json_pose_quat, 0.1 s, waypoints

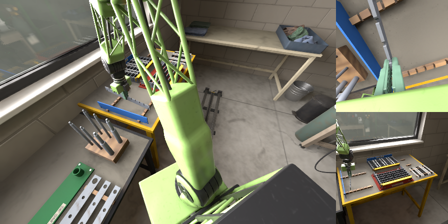R 643 132 84, 0 0 -100, 54 -84 0, 5. Base. Camera 10 159 627, 58 -30 -76, -46 -89 0
{"arm": {"position": [0.643, 0.132, 0.084], "rotation": [0.000, 0.959, 0.283, -0.002], "gripper": 0.005}, "base": [0.000, 0.000, 0.000]}

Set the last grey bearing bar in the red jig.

{"arm": {"position": [0.660, 0.113, 0.086], "rotation": [0.002, 0.970, 0.243, 0.000], "gripper": 0.000}, "base": [0.000, -0.001, 0.000]}
